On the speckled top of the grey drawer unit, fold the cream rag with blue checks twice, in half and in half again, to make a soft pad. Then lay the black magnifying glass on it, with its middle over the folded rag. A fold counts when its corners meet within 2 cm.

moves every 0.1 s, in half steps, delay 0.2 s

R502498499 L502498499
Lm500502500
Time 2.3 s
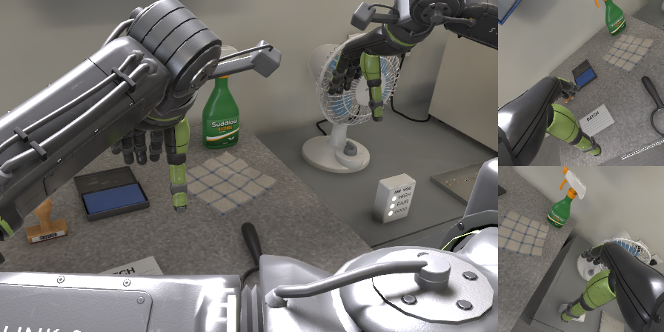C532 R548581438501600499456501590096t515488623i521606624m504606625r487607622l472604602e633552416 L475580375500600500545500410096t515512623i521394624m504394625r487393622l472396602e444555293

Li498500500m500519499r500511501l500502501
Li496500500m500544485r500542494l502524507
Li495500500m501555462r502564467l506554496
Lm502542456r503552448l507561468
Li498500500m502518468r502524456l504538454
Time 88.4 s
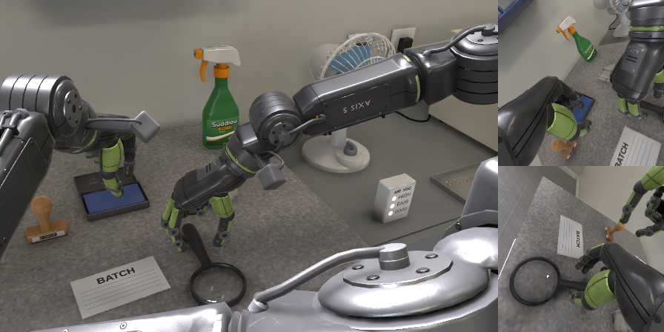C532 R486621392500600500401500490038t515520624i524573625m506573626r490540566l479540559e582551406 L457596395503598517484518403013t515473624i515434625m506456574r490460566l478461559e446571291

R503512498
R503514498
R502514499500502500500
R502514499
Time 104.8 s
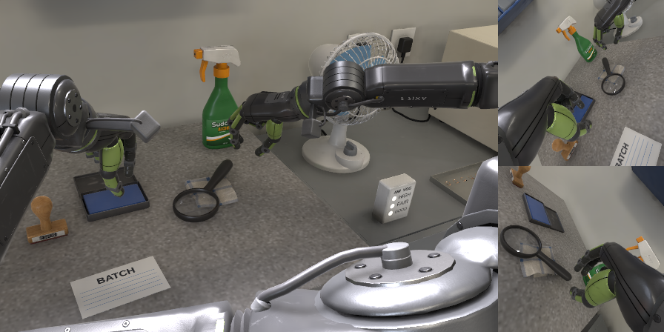C532 R505611449478594527408471527028t515526624i524568625m506568625r490540566l479539560e612562415 L457596396503598517484518403013t515473624i515434625m506456574r490460566l478461559e446570291

R444514470474508480500
R462512477481506485500e412476459
R483504488e446470476
R497494500
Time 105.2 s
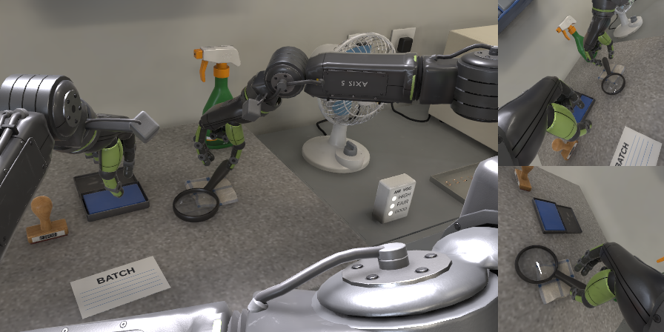C532 R491615442498600505408496538028t515526624i524568625m506568625r490540566l479539560e587559408 L456596396503598517484518403013t515473624i515434625m506456574r490460566l478461559e446570291

hold
hold
hold
hold
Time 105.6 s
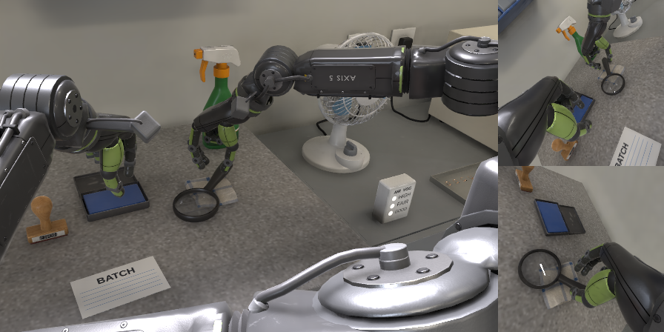C532 R488616441501600501408501540028t515526624i524568625m506568625r490540566l479539560e581555406 L457596396503598517484518403013t515473624i515434625m506456574r490460566l478461559e446570291

hold
R502498496
hold
hold
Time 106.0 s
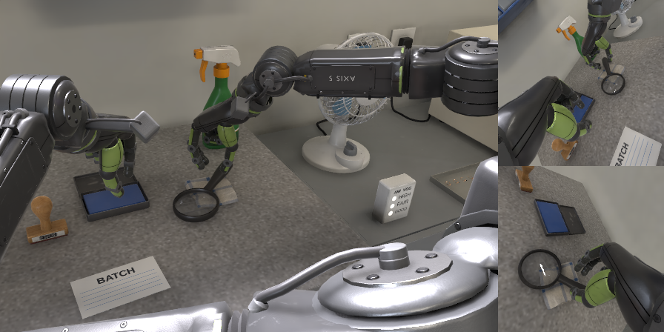C532 R488616440501600501408501540028t515526624i524568625m506568625r490540566l479539560e581555405 L456596396503598517484518403013t515473624i515434625m506456574r490460566l478461559e446570291

hold
R499512498497504500500
R495528497496506501500e483532485
R496530495e486532488
R502526496
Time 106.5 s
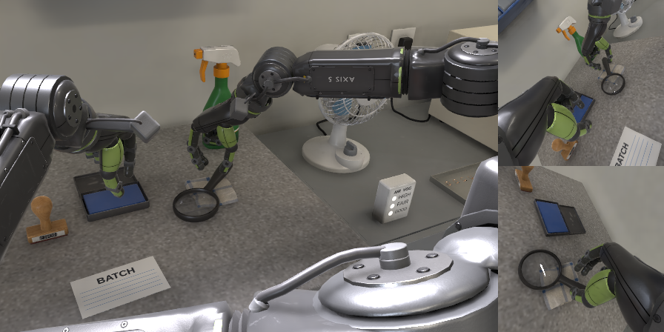C532 R488617440501600501409501541028t515526624i524568625m506568625r490540566l479539560e580556405 L457596396503598517484518403013t515473624i515434625m506456574r490460566l478461559e446570291

R505522496
R505520496e492504493
R503510498
R503500500
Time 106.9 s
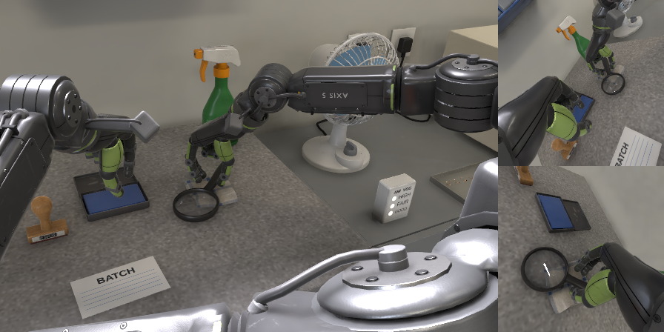C532 R487623440501600499409501542028t515526624i524568625m506568625r490540566l479539560e579561404 L456596396503598517484518403013t515473624i515434625m506456574r490460566l478461559e446571291

hold
hold
Rt500505500i500495500m500495500
hold
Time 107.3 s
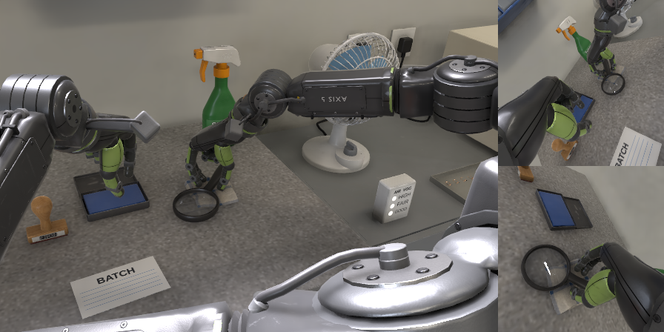C532 R487626440501600500409501542028t515526624i524568625m506568625r490540566l479539560e578561403 L457596396503598517484518403013t515473624i515434625m506456574r490460566l478461559e446570291

Rt500505500i500494500m500495500
Rt500504500i500494500m500495500
Rt500504500i500494500m500495500
Rt500504500i500494500m500495500
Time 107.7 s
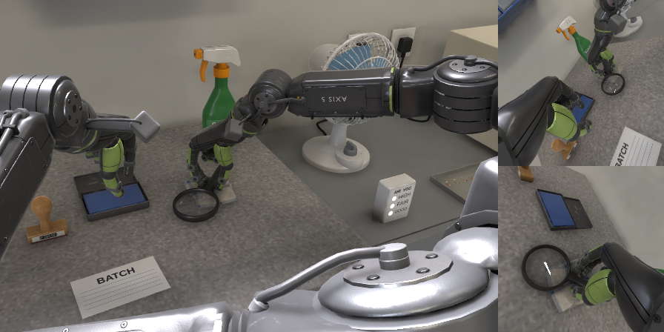C532 R487626440501600499409501542017t515530624i524562626m506563625r490540566l479539560e578561403 L457596396503598517484518403013t515473624i515434625m506456574r490460566l478461559e446570291

Rt500505499i499496499m500497499
Rt501517495i498491497m500492497r500501498l500501498
Rt503528489i497486494m499487494r500500497l501500497
Rl501500497
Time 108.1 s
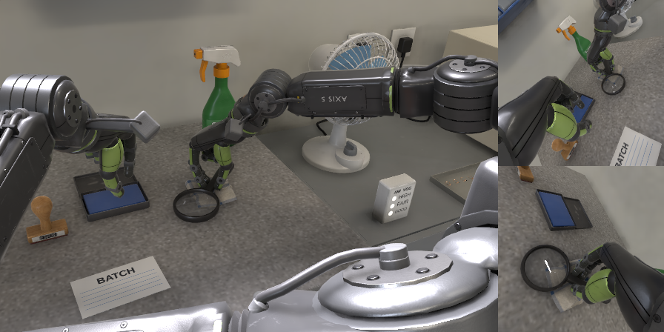C532 R487625440501600500409501542013t515531625i524558626m506560626r490540566l479539560e578561403 L457596396503598517484518403013t515473624i515434625m506456574r490460566l478461559e446570291

Rt502515494i499493497m499493496r500500497l501500497
Rt501503499i500498499m500499499r500500497
Rt501503499i499497499m501500500l500501498
Rt501504499i499496499m500499500r500501498
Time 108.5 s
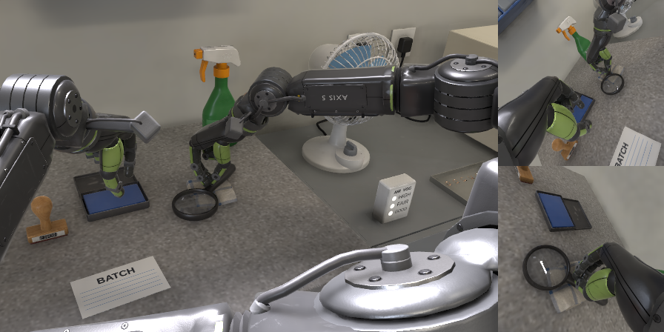C532 R487625440501600500409501542000t515545621i523552624m505552622r490540562l479539556e578561403 L457596395503598517484518403013t515473624i515434625m506456574r490460566l478461559e446570291

Rt501506498m500497499l500501499
Rt501507498i499494498l500501499
Rt501508497i499493498m500496499r500501499
Rt502509496i498493497m500495498l500500499
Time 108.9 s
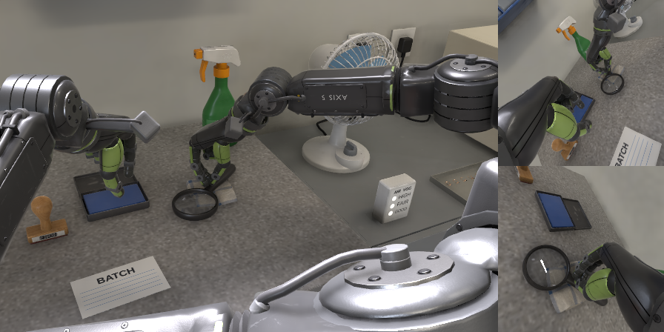C532 R487625440501600500409501542000t515545621i523553624m506553623r490541560l479540554e578561403 L457596396503598517484518403013t515473624i515434625m506456574r490460566l478461559e446571291

Rt502510496i498492497r500501498l500500499
Rt502512495i498492497m500494498
Rt502513494i498491496m499494497
R505504496t500496503i500498501m500499502r500498508l501498507
R505498496i500500501
R505492496500502500500t500486503i501510500m501511502r500499504l500499503
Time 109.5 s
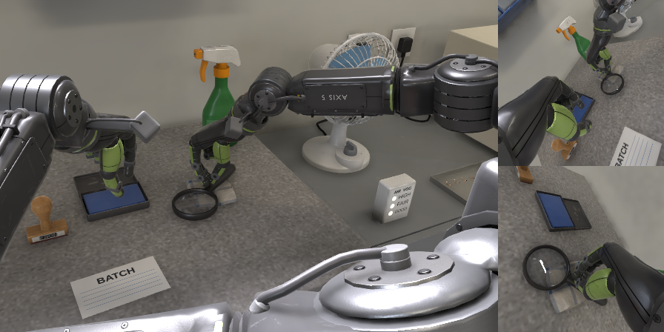C532 R487625440501600500409501542000t515546621i523552624m506552623r490542558l478541553e578560403 L457596396503598517484518403013t515473624i515434625m506456574r490460566l478461559e446571291

R503490498500510500500t500482501i501515500m500520501r500500502l500500501e502502499
R504488499500516500500i500515500m500522500e497506500
R504490499500512500500t500491500m500509500
R503494498m500500501l500500501
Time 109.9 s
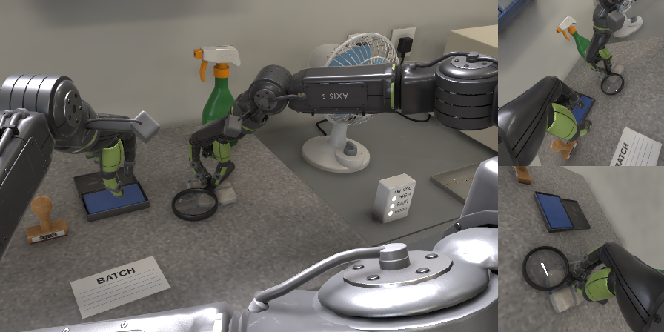C532 R487623440501600500411501545011t515534624i524560625m507561625r490540565l479539558e579560404 L457596396503598517484518403013t515473624i515434625m506456574r490460566l478461559e446571291

Rm500497501
Rm500498500
hold
hold
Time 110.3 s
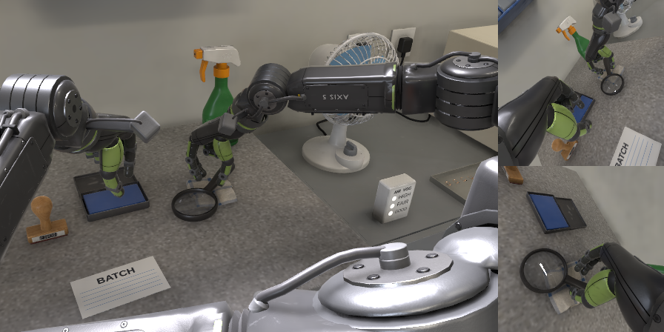C532 R487623440501600500413501549029t515525624i524568625m506569626r490540566l479539560e579560404 L457596396503598517484518403013t515473624i515434625m506456574r490460566l478461559e446570291

hold
hold
hold
R506496498
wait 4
